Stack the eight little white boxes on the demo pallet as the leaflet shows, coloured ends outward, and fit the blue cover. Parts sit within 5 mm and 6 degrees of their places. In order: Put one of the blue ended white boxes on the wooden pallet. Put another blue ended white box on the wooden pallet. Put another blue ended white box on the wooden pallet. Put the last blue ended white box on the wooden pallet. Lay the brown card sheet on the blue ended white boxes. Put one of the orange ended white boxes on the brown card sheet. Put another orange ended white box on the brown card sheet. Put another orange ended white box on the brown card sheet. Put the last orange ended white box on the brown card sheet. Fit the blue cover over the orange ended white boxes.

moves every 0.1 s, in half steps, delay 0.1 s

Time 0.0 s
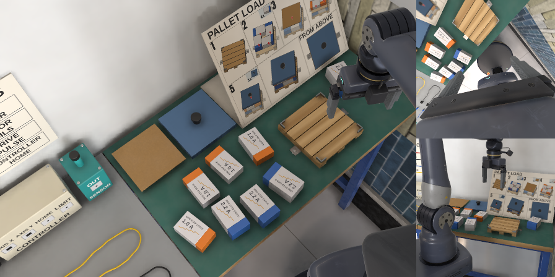C561 R565707380500600500599500513110e585627301

hold
R492512497500496500500
R480530493500488500500
R466550489500478500500
R454566485500472500460
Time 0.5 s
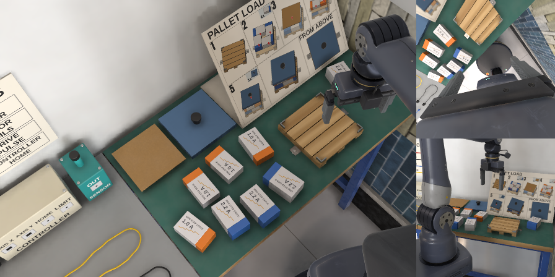C561 R561713379500600500597500522110e584628303

R447574480500470500460
R446578479500468500467
R446580479500466503500
R443578482500468503500
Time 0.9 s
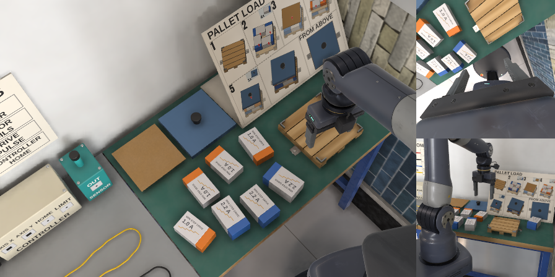C561 R548730375500600500589500545074e580628310

R442578484500468500500
R439582482500466500500
R443582480499468502500
R449578484500470503500
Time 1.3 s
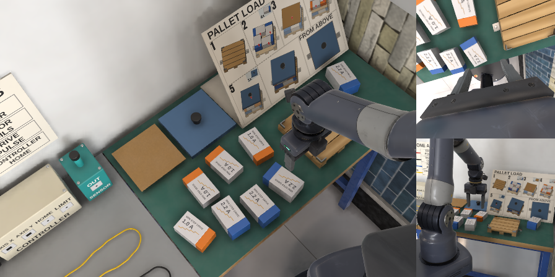C561 R535748371501600500576500565068e570632321

R461568488500474503500
R478554493502484501500
R490534497500492500500
R497516498
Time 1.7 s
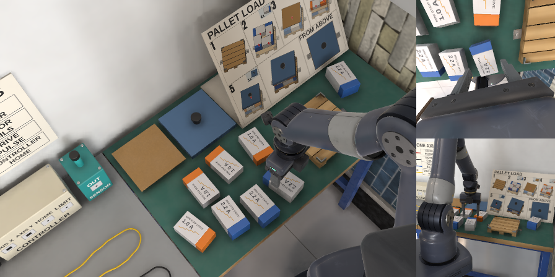C561 R529760369501600500566499575068e563635327

hold
R503500500
hold
hold
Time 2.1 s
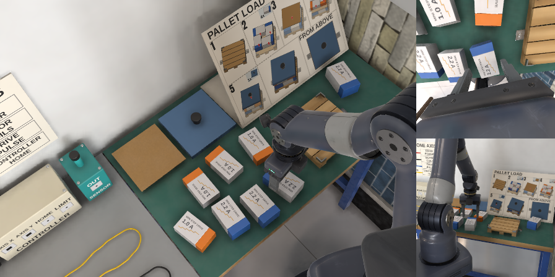C561 R529761369500600500566500575068e561636329

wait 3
R504498498
hold
hold
R500502500
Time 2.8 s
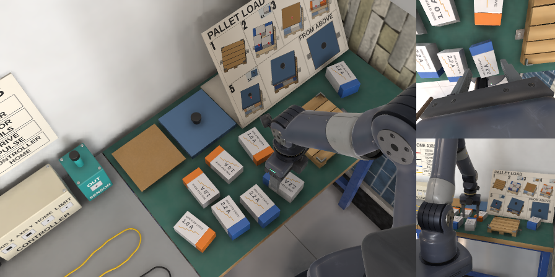C561 R529761369500600500566500575068e562636328

R502516501
R503532500
R504546498502502501500
R502550497
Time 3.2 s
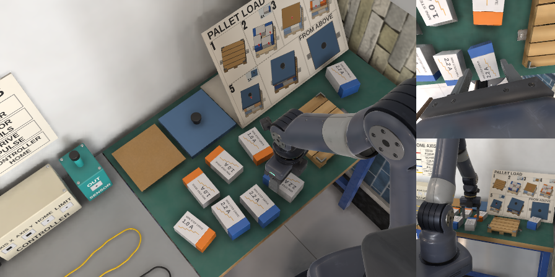C561 R530768369500600500566500575068e558638333

R501538498
R503524500
R503510500
hold
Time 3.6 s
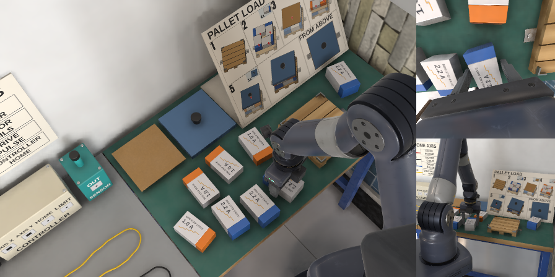C561 R530774369500600500566500575068e555641337

hold
R501500498500500500479
hold
hold
R502498501
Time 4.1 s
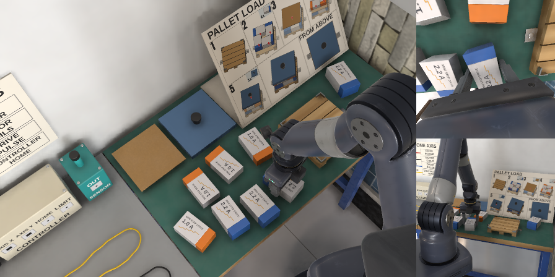C561 R530774369500600501566500575054e555641337

hold
hold
hold
R501498498500500500490
hold
hold
R503498500
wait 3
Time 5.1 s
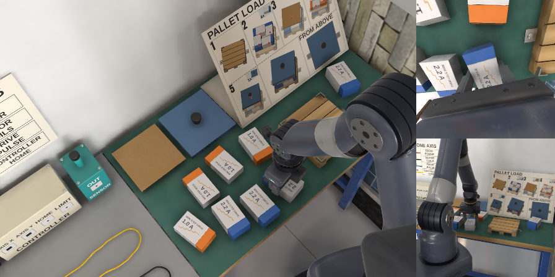C561 R530774369500600500566500575054e555641337

R504474501
R507450508
R523448532499502502500
R541460558499506502500
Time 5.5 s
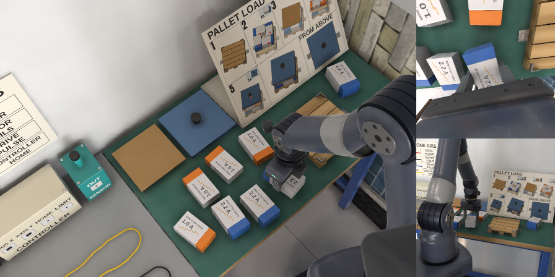C561 R532766372500600500567500574054e560638333

R552474574500508500500
R557484578501508498500
R560488583501510498500
R558490586500510500500
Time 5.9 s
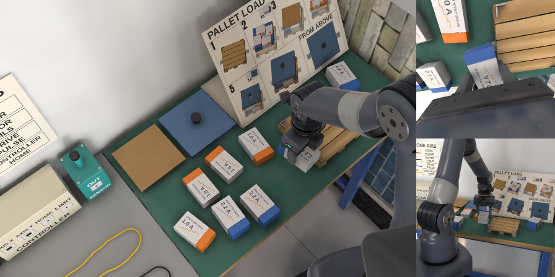C561 R543762389500600500572500570054e567639339

R557494588500510500500
R558498586501510498500
R558500583501508498500
R557502578503508500500
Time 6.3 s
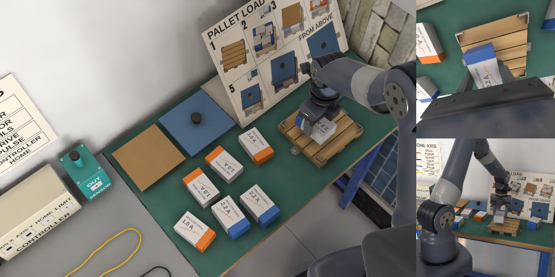C561 R554761406500600499576501565054e570643347

R548504563503506500500
R535504546500504500500
R520504527500502500500
R507502510
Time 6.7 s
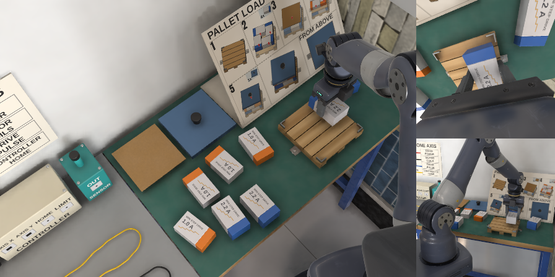C561 R564763419500600499579501562054e575649356

R502500501
hold
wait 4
R500498497
hold
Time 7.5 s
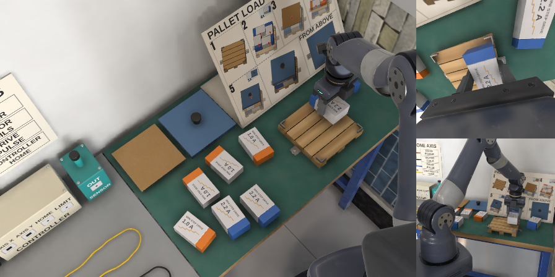C561 R564763420500600500578500562054e575649357

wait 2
R498500499
R496504499
R496510499
R498514499502500501500
